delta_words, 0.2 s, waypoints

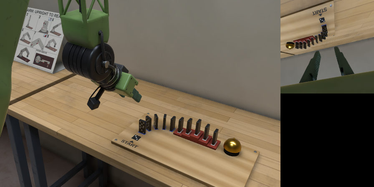R -16 398 748, 39 71 59, -84 1 55, 42. Base. Camera 579, 1 46 89, 100 -2 0

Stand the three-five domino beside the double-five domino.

done
